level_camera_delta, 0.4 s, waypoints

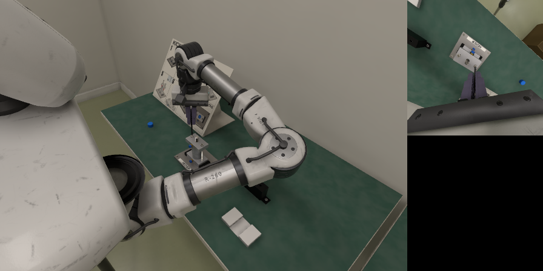R -37 491 636, 0 100 0, -100 0 6, 5. Base. Camera 669, 1 66 75, 100 -1 0

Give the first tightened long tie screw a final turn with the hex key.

R500501501500496500496 B500500500
